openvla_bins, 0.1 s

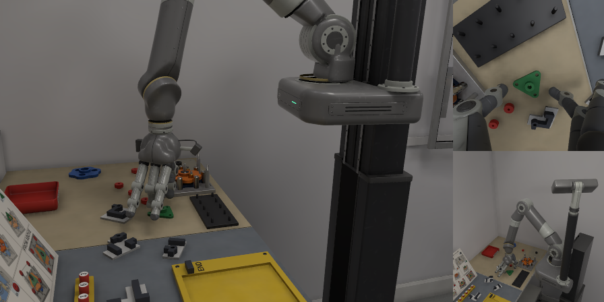R -164 121 1106, -2 96 28, -23 27 -94, 82, tips 0 -54 176, 30 125 157, 0 52 178, -30 123 159. Base. Camera 467, 2 -96 -28

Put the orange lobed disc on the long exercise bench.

128 115 125 128 130 129 139 128 128 128 128 128 128 128 128 128 128 128 128 128 128 128
